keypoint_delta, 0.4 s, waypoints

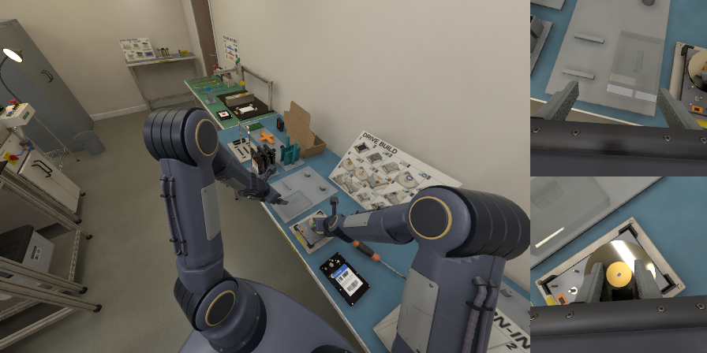R 242 684 394, 0 82 57, 100 0 1, 39. L 51 609 486, 49 76 42, 65 0 -76, 101. Camera 735, 0 71 70, 100 0 0

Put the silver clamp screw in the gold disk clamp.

R501490501519500499481500499 L500500500
